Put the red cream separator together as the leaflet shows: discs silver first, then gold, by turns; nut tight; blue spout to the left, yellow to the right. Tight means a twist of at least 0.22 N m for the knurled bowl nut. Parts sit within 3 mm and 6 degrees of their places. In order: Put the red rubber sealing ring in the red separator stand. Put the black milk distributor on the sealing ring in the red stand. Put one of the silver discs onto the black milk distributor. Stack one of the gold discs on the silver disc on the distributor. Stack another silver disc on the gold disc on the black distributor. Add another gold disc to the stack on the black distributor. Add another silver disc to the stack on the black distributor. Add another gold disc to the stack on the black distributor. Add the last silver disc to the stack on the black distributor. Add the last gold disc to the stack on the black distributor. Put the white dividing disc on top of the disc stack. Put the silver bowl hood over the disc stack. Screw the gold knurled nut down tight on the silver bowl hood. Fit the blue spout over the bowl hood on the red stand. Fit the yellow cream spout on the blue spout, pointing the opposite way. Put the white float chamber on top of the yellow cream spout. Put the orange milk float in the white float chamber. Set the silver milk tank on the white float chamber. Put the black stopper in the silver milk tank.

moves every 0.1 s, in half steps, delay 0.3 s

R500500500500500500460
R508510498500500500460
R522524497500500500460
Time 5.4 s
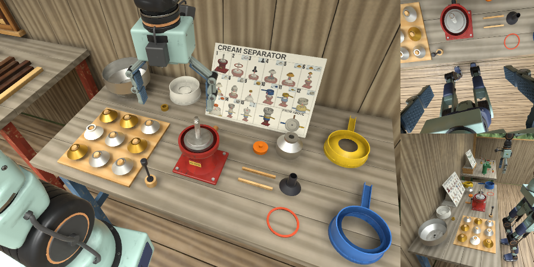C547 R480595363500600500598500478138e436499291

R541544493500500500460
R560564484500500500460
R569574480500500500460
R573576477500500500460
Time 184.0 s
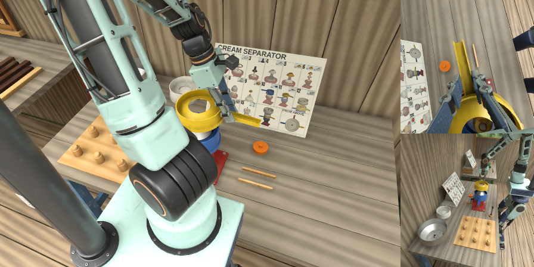C547 R511635396536592487466500406021e453511349

R500508500
hold
hold
R500508500
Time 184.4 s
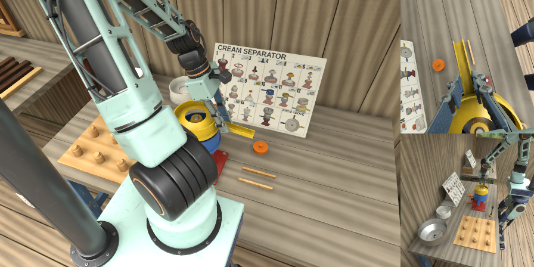C547 R508644395536592485463500407021e450516354

R500518500
R502522499
R502520499
R500516500
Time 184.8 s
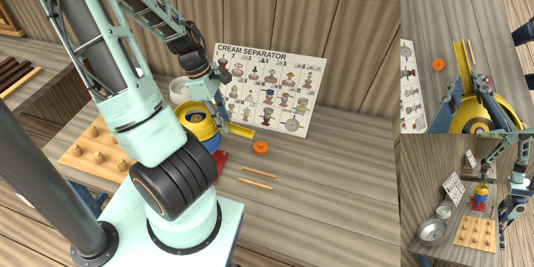C547 R508645395535592486463500407021e450516355

R498512501
R498506501
hold
hold
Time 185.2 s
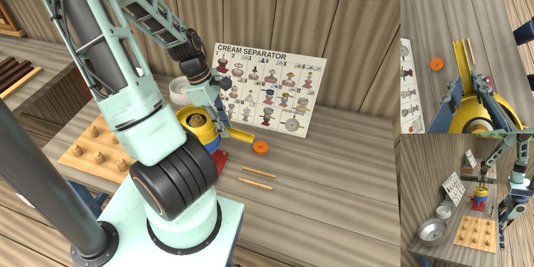C547 R508649395535592486464500407021e449518358

R500502500500500500518
hold
hold
hold
hold
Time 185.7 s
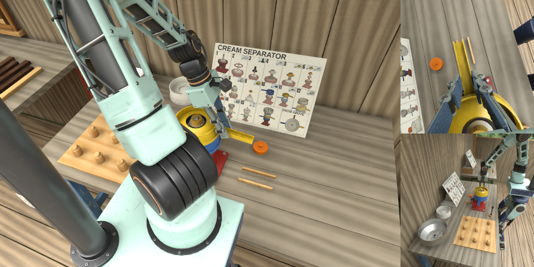C547 R508650395535592486463500407023e449519359

hold
R500488500
R502470499
R500450506500498500500
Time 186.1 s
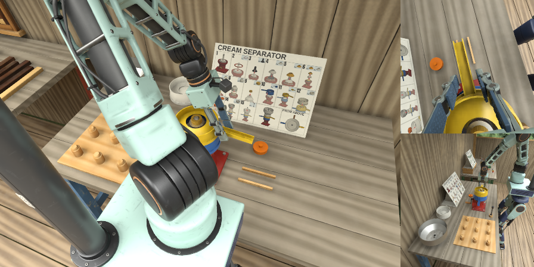C547 R508650395535592486463500407039e449519359

R498430518500494500500
R493428537500488500500
R487448559500478500500
R482472580499470498500
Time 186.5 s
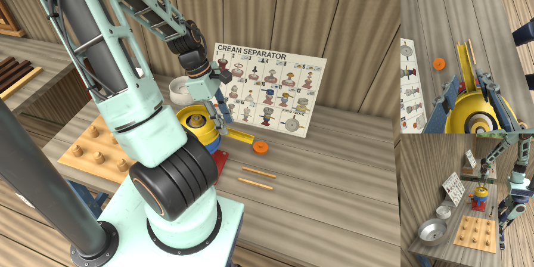C547 R508642396535593487465500406039e450516354

R480490590499466498500
R477506593500464500484
R476522591500464500500
R475538589500464500500
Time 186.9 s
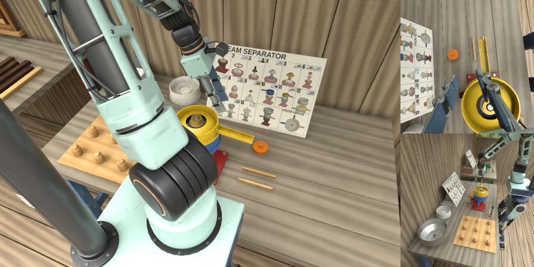C547 R505632410537592493482500402039e452513350

R475550588501464502500
R475554588503464501500
R473552590503464501500
R473550588503464501500
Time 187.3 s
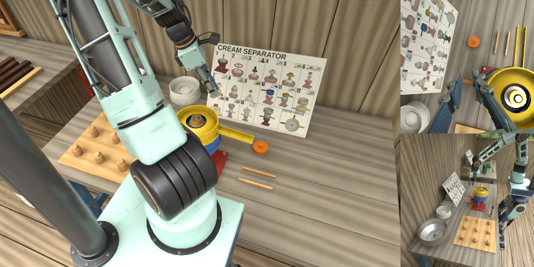C547 R500638430538592502509499400023e451519361

R475552588503464501500
R475552589503464501500
R474550592503464501500
R475550589501464502500
